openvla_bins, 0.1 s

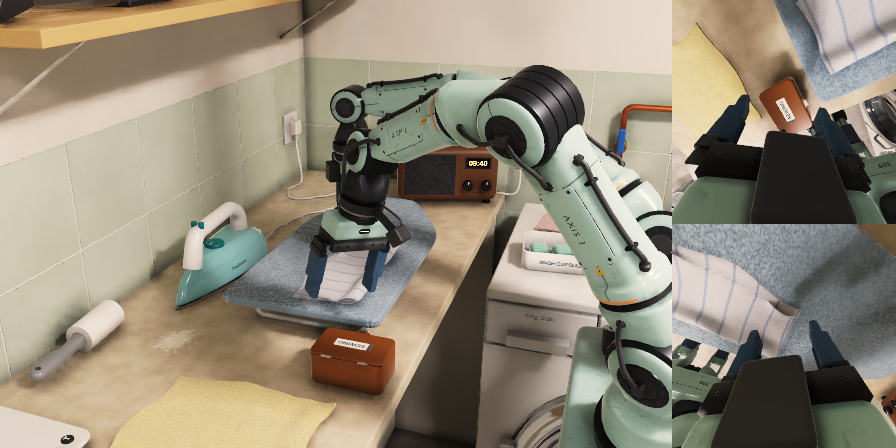R 27 -14 1428, -1 94 35, -27 -34 90, 69. L 9 95 1132, -20 89 42, 86 -4 50, 94. Camera 654, -1 -93 -37

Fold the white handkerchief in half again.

130 130 128 127 142 133 186 133 135 121 131 117 121 254
